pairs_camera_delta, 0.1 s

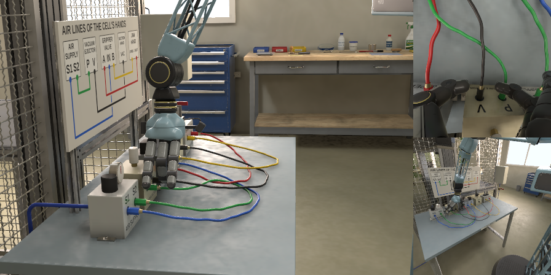R -104 110 1378, 1 99 10, -8 10 -99, 49, tips 0 -37 158, 30 123 158, 0 36 160, -30 123 158. Base. Camera 493, -2 -97 -24

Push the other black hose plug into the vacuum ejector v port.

position x=+9 y=-18 z=-5 grip=-1 thumb thumb_x=+0 thumb_y=+0 thumb_z=+0 index index_x=+0 index_y=+1 index_z=+0 middle middle_x=+0 middle_y=+0 middle_z=+0 ring ring_x=+0 ring_y=+1 ring_z=-2 | base forward=+0 left=+0 turn_left=+0.0
